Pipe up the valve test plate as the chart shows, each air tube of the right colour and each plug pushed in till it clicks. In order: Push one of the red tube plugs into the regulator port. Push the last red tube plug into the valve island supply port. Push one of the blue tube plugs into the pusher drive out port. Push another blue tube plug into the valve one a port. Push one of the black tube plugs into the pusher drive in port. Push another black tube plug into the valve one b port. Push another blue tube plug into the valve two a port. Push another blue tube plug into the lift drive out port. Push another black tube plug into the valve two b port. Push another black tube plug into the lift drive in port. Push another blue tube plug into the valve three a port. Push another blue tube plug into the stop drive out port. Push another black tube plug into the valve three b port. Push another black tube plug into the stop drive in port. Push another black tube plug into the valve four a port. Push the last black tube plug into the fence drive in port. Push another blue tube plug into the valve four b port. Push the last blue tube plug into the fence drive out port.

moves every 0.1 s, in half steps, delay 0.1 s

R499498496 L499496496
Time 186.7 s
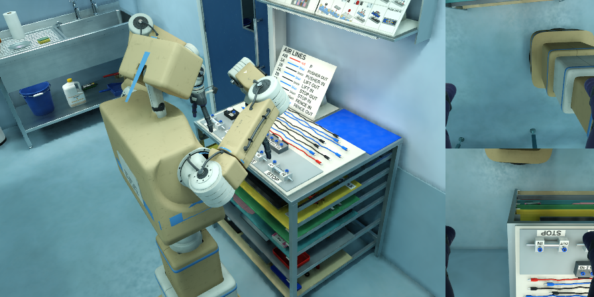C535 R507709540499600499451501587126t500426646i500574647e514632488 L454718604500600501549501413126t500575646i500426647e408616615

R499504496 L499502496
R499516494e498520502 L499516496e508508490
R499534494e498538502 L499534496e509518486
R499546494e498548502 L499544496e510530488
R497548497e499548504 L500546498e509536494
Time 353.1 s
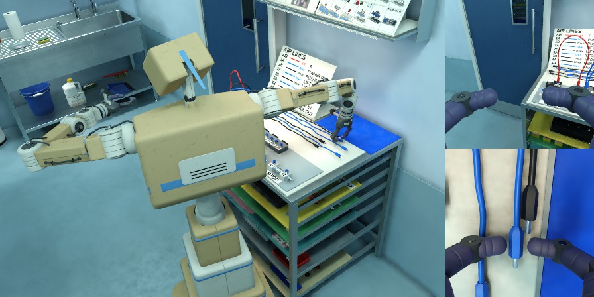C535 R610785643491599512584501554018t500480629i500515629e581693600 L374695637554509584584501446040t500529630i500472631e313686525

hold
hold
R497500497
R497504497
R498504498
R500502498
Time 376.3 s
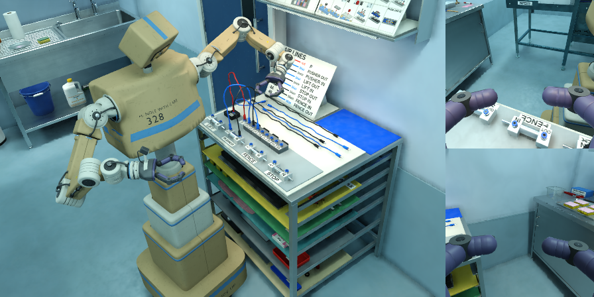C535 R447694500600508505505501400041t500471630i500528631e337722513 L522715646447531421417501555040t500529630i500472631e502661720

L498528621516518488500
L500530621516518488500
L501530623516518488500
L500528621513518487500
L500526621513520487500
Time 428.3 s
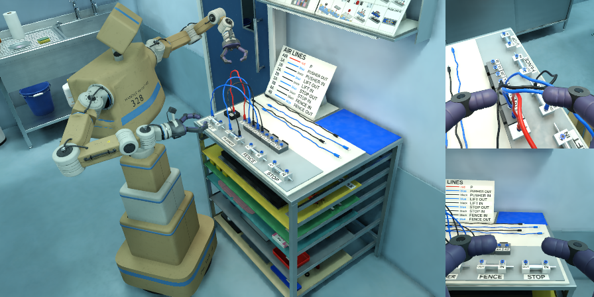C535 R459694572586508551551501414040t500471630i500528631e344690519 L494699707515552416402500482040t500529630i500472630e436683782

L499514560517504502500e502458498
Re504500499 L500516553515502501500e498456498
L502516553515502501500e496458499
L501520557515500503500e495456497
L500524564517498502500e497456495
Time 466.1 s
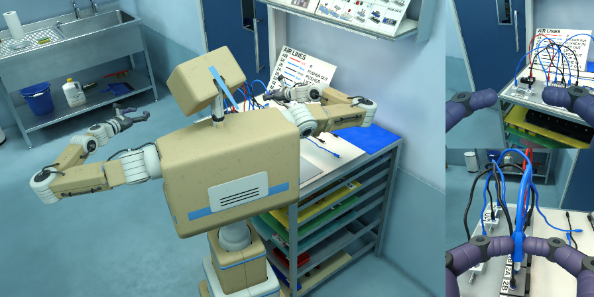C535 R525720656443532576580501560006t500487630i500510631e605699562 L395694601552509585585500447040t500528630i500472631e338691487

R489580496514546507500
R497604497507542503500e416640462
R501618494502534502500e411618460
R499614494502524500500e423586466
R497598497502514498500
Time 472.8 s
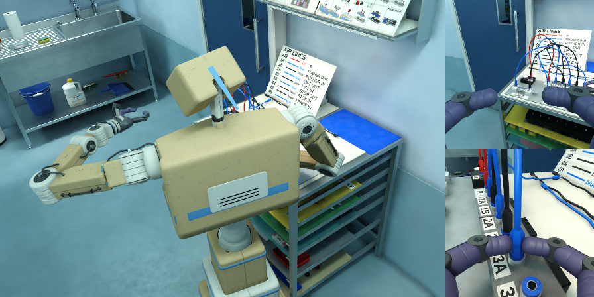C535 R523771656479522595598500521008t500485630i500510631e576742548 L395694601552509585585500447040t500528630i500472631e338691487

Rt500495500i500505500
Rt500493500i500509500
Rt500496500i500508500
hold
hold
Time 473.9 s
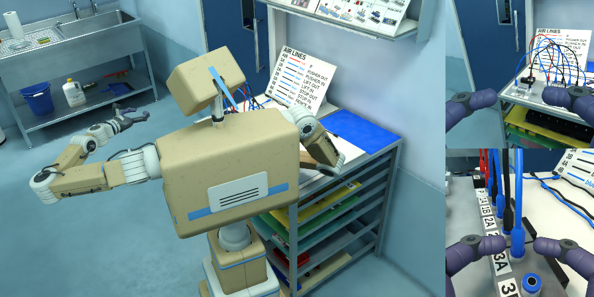C535 R524770655479522595598500521024t500480630i500520631e577741548 L395694601553509585585500447040t500528630i500472631e338691487

R511424459t500492500i500508500
R509392469
R504376483502498500500e541464517
R501372494502494500500
R500372500502486502500
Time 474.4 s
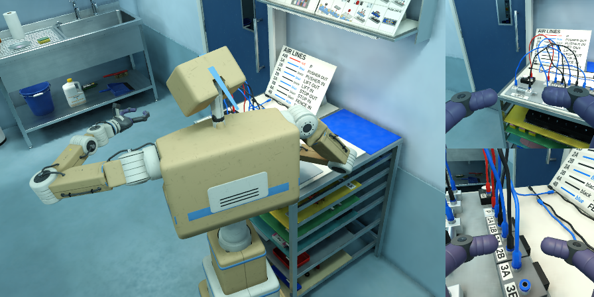C535 R525748646479522595598500522039t500472630i500527631e588735546 L395694601553508585585500447040t500528630i500472631e338691487

R498374498505476503500
R492388492505464503500
R478406486505454503500
R450428478505448503500
R426438470505444503500
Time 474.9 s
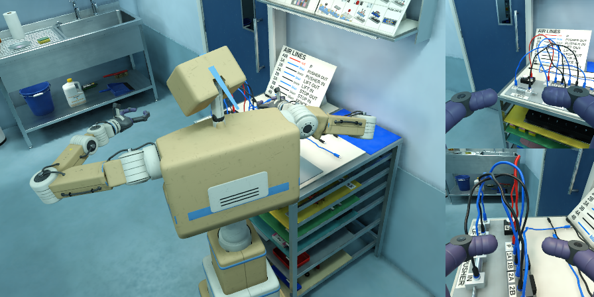C535 R522718644455518588589500545040t500472630i500528631e606705556 L395694601553508585585500447040t500528630i500472631e338691487

R413442466505446505500
R406438464503448505500
R406436464503448505500
R412438464504450507500
R432450472504456507500
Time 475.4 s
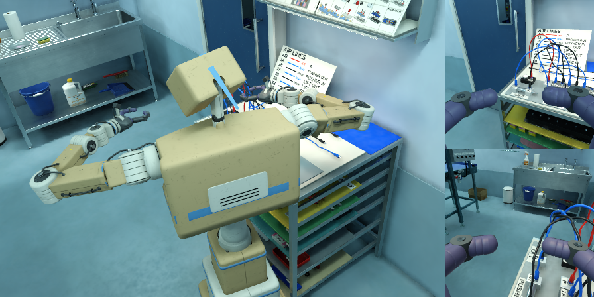C535 R501703636423512562563500578040t500472630i500528631e603702565 L395694601552509585585500447040t500528630i500472631e338691487

R461470482501466504500
R484484491500478502500
hold
hold
hold
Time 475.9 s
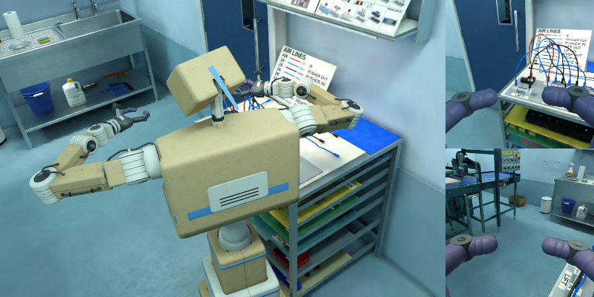C535 R488695630407508537537500593040t500472630i500528631e597705572 L395694601552509585585500447040t500528630i500472631e338691487

hold
B501502495
B503505485
B505509474
B508513465
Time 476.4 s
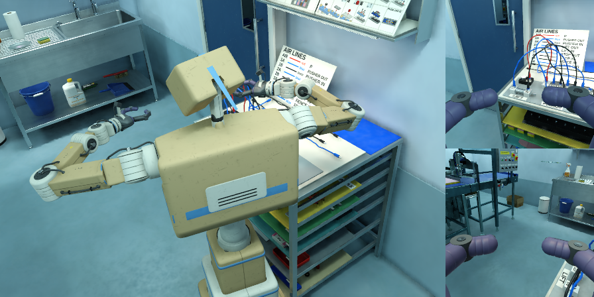C535 R490695630408508539539500592040t500472630i500528631e597705570 L396694604555509583583500445040t500528630i500472631e337691490

B510517455
B512520446
B513522438
B515524433
B517527426
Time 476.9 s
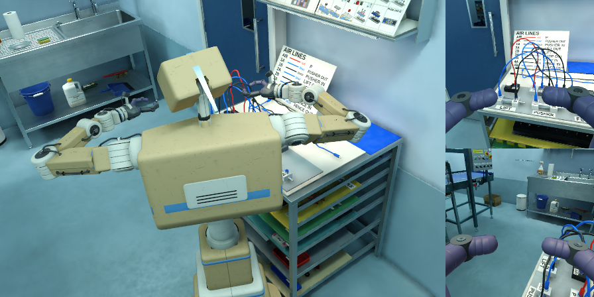C535 R501695629416508554554500584040t500472630i500528631e596705551 L404694619568509573573500432040t500528630i500472631e327691518

B517527424
B518529420
B518528421
B518528421
B518528422
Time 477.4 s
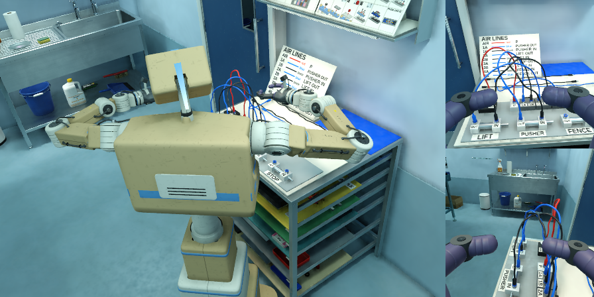C535 R522695622437508578578500563040t500472630i500528631e589705521 L426694643588508548548500412040t500528630i500472631e321691567

B517527425
B515524433
B514522439
B512520445
B510517455
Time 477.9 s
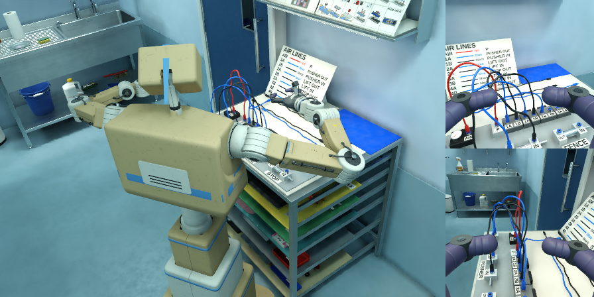C535 R536695612459508591591500541040t500472630i500528631e575705496 L449694656597508524524500403040t500528630i500472631e328691611

B508513464
R499498496 B505509475
B503506485
B501503493
B500503492
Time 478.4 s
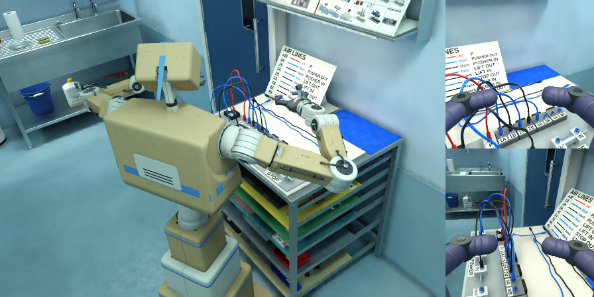C535 R541695607469508595595500531040t500472630i500528631e566705486 L459694660599508514514500401040t500528630i500472631e335691630

B500506483
B500510473
B500514463
B500518453
B501522444
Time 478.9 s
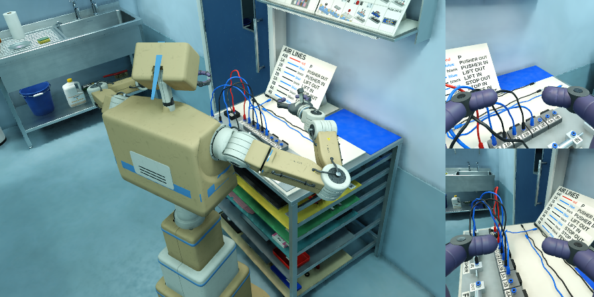C535 R544695600476508597597500524040t500472630i500528631e558705478 L466694660599509506506500400040t500528630i500472631e340691641

B501524437
B501527430
B501529426
B501530423
B502530421
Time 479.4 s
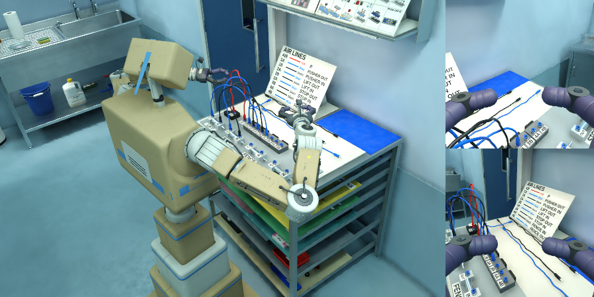C535 R546695578504508600600500496040t500472630i500528631e531705459 L488694657597509479478500402040t500528630i500472631e359691669

B502530420
B501531420
B501530423
B502528428
B501526432
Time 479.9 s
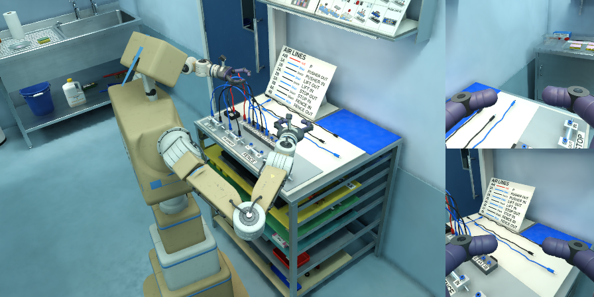C535 R543695557530508595595500470040t500472630i500528631e493705445 L507694648588509454453500412040t500528630i500472631e390691696

B501524438
B501521446
B500517455
B500513465
B500510475
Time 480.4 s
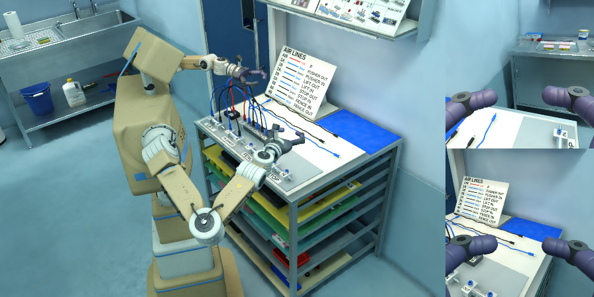C535 R536695540551508586586500449040t500472630i500528631e463705442 L522694637575508434434500425040t500528630i500472631e417691710

B500506485
B500502493
B499503492
B497506484
B494510472
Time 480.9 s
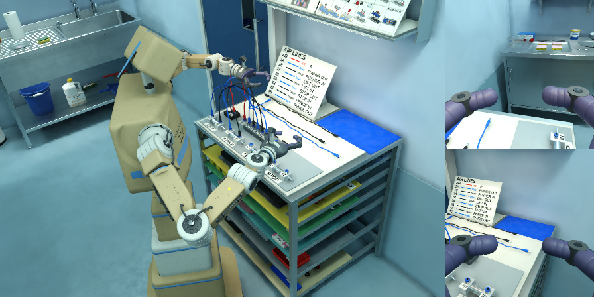C535 R534695535556508583583501444040t500472630i500528631e455705442 L525694633571509431430500428040t500528630i500472631e425691713

B492513463
B491517452
B490520445
B488522438
B487525430
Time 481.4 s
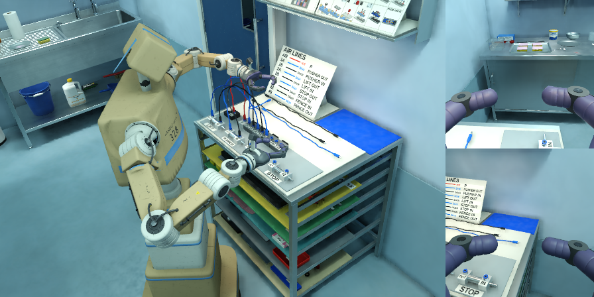C535 R520695524569508572572500431040t500472630i500528631e430705444 L528694621559509420419500441040t500528630i500472631e441691716

B487527425
B486528421
B486529419
B486529420
B485530419
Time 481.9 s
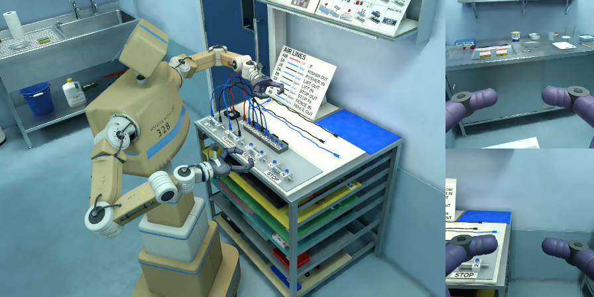C535 R494695509586508550550500413040t500472630i500528631e386705458 L530694600533509406406500466040t500528630i500472631e472691716

B486528422
B487527425
B487525432
B488522439
B490519446
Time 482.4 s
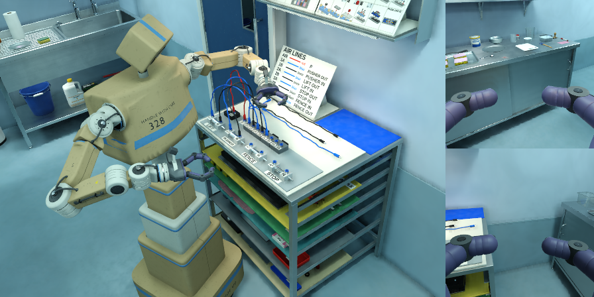C535 R466695503597508524524500403040t500472630i500528631e347705484 L525694581506509401400500494040t500528630i500472631e503691707

B492516455
B493513463
B495509474
B497506484
hold
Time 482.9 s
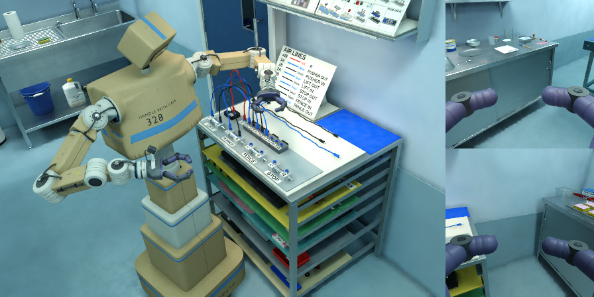C535 R452695502599508510510500401040t500472630i500528631e329705503 L521694571492508401400500508040t500528630i500472631e518691699

hold
L495496505508506498500e499524494 B500500500
L498496517514510497500e498538484
L505498540520514498500e497522497
L507500578528518496500e493484522
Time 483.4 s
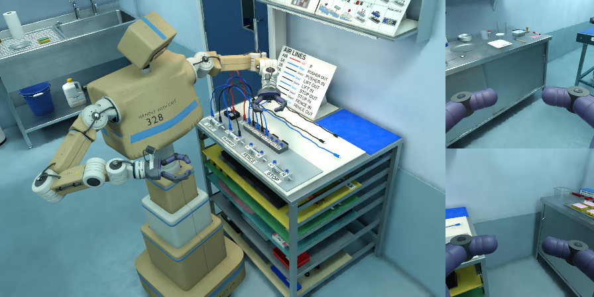C535 R451695502599508510510500400040t500472630i500528631e328705504 L521694573487515402401501513040t500528630i500472631e519695697

L510502608534520495500e482450549
L511508621531518493500
L511512623527514494500
L510516625525512494500
L508518627523512493500e441404556
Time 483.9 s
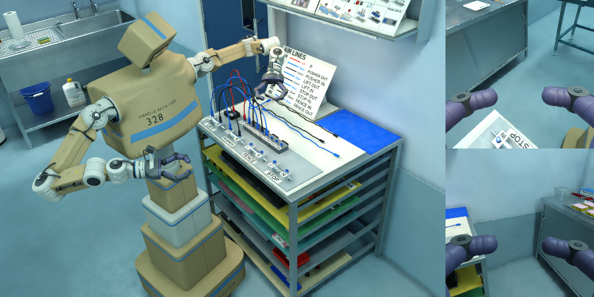C535 R451695502599508510510500400040t500472630i500528631e328705504 L524697602475541412404500528040t500528630i500472631e512681711

L504518626521514493500
L503518624521514493500
L503522624521514491500
L505524622521514491500
L507524621519514492500
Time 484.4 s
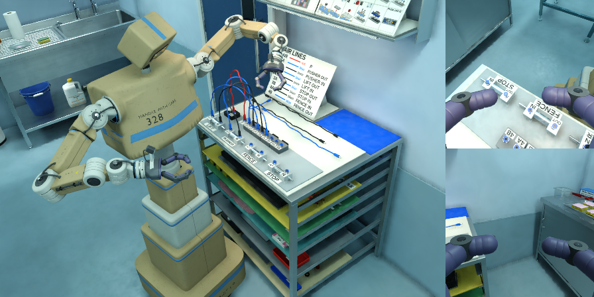C535 R451695502599508510510500400040t500472630i500528631e328705504 L526704635469558424408501538040t500528630i500472631e497660722

L508526619519514492500
L506530620521514491500
L504530618521514491500
L504528618518512490500
L505528616518512488500
